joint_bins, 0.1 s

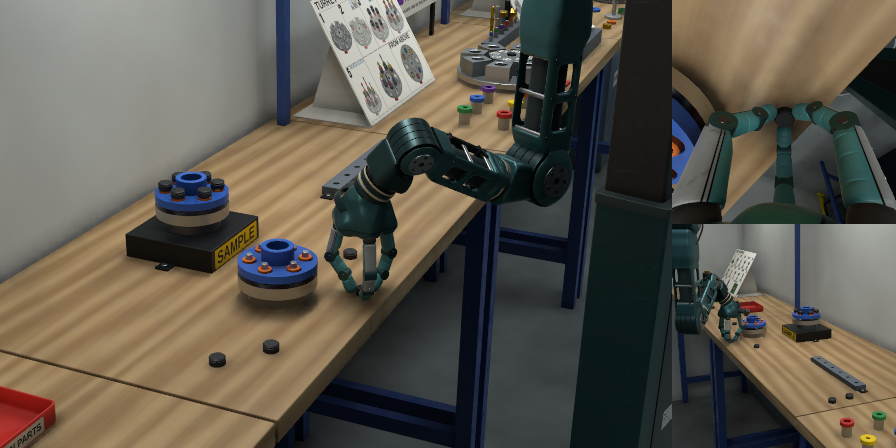R joints -72 -5 122 -32 -92 -133, 228 260 16, 0 0 -100, -96 -27 0, 21, tips 0 -18 153, 17 10 153, -16 9 153. Torso joints 725. Base. Camera -645 1514 760, 55 -74 -39, -80 -60 1

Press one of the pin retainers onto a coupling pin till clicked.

128 128 128 128 128 128 9 128 132 127 124 125 126 132 125 126 128 128 128 128
